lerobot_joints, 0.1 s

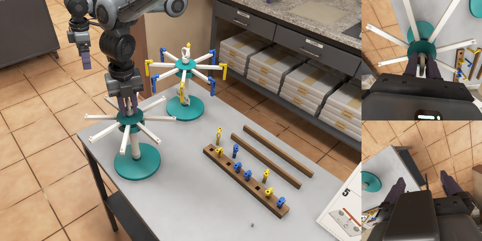R joints 29 -2 -3 75 -1 -98 5, 608 -210 1024, 9 0 -100, 0 -100 0, 94. L joints 98 21 -128 84 -55 11 -122, 536 170 1047, 0 0 -100, -100 10 0, 25. Torso joints 697. Base. Camera 643 820 1594, -28 -68 -68, -92 39 0
{"right_j1.pos": 28.8, "right_j2.pos": -1.5, "right_j3.pos": -3.5, "right_j4.pos": 74.6, "right_j5.pos": -1.2, "right_j6.pos": -98.1, "right_j7.pos": 4.9, "right_grip.pos": 100, "left_j1.pos": 97.8, "left_j2.pos": 20.9, "left_j3.pos": -128.4, "left_j4.pos": 83.6, "left_j5.pos": -55.3, "left_j6.pos": 11.0, "left_j7.pos": -121.9, "left_grip.pos": 26, "t1.pos": 697.1, "forward.pos": 0.0, "left.pos": 0.0, "turn_left.pos": 0.0}

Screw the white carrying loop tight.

{"right_j1.pos": 28.7, "right_j2.pos": -1.5, "right_j3.pos": -3.5, "right_j4.pos": 74.5, "right_j5.pos": -1.2, "right_j6.pos": -97.9, "right_j7.pos": 4.9, "right_grip.pos": 100, "left_j1.pos": 99.7, "left_j2.pos": 19.2, "left_j3.pos": -132.7, "left_j4.pos": 84.2, "left_j5.pos": -51.5, "left_j6.pos": 12.9, "left_j7.pos": -148.1, "left_grip.pos": 0, "t1.pos": 698.7, "forward.pos": 0.0, "left.pos": 0.0, "turn_left.pos": 0.0}
